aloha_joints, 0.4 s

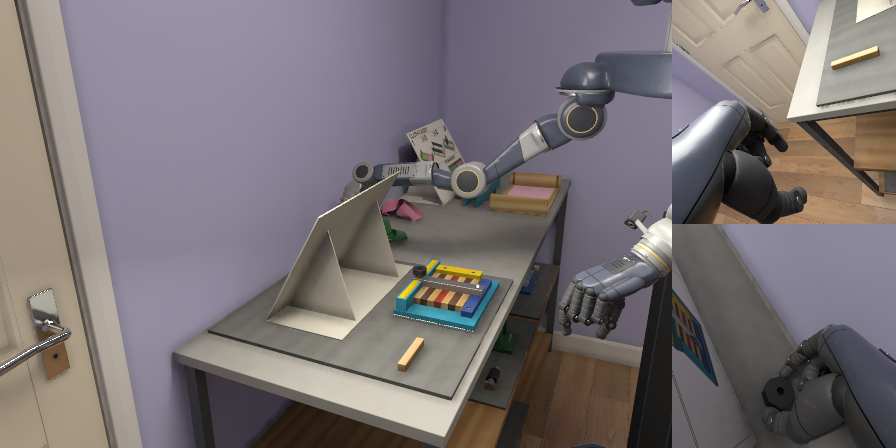R joints 35 60 8 25 27 -62 -43, 638 -484 31, 1 21 -98, 100 -3 1, 20, tips 15 22 125, 15 72 125, 6 43 74, -10 40 66, -21 39 60. L joints 15 -4 14 136 27 -91 -26, 374 257 146, 17 -2 -99, -98 14 -17, 26, tips 15 -19 124, 15 -75 125, 7 -44 74, -10 -40 66, -22 -39 59. Torso joints 632. Base. Camera 903 924 596, -18 -93 -32, -98 20 -4
[0.264, -0.063, 0.242, 2.373, 0.466, -1.595, -0.450, 0.27, 0.015, -0.019, 0.124, 0.015, -0.075, 0.125, 0.007, -0.044, 0.074, -0.010, -0.040, 0.066, -0.022, -0.039, 0.059, 0.608, 1.039, 0.147, 0.430, 0.470, -1.086, -0.755, 0.21, 0.015, 0.022, 0.125, 0.015, 0.072, 0.125, 0.006, 0.043, 0.074, -0.010, 0.040, 0.066, -0.021, 0.039, 0.060, 0.632, 0.000, 0.000, 0.000]

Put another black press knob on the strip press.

[0.264, -0.063, 0.242, 2.373, 0.466, -1.595, -0.450, 0.27, 0.015, -0.019, 0.124, 0.015, -0.076, 0.125, 0.007, -0.044, 0.074, -0.010, -0.040, 0.066, -0.021, -0.039, 0.059, 0.608, 1.039, 0.147, 0.430, 0.470, -1.086, -0.755, 0.01, 0.016, 0.030, 0.123, 0.016, 0.065, 0.124, 0.006, 0.043, 0.073, -0.010, 0.040, 0.065, -0.021, 0.039, 0.059, 0.632, 0.000, 0.000, 0.000]
